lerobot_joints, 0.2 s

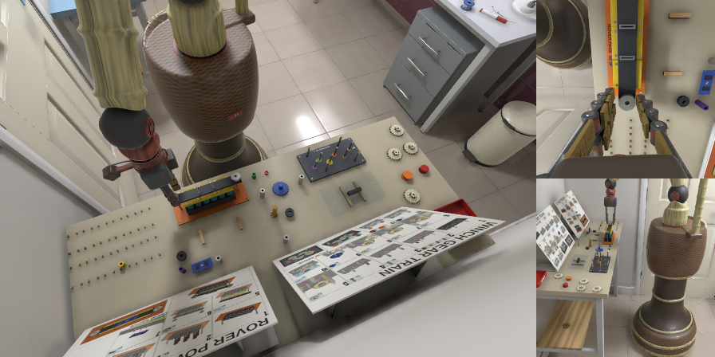R joints 39 11 38 98 0 32 -119, 421 -314 108, 0 0 -100, 99 -17 0, 32. Torso joints 250. Base. Camera 812 -298 774, -38 29 -88, 57 82 2
{"j1.pos": 38.9, "j2.pos": 11.4, "j3.pos": 38.0, "j4.pos": 98.2, "j5.pos": 0.1, "j6.pos": 32.3, "j7.pos": -119.1, "grip.pos": 24, "t1.pos": 249.6, "forward.pos": 0.0, "left.pos": 0.0, "turn_left.pos": 0.0}

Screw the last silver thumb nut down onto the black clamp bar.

{"j1.pos": 38.8, "j2.pos": 11.4, "j3.pos": 37.9, "j4.pos": 98.1, "j5.pos": 0.1, "j6.pos": 32.4, "j7.pos": -148.0, "grip.pos": 25, "t1.pos": 249.6, "forward.pos": 0.0, "left.pos": 0.1, "turn_left.pos": 0.0}
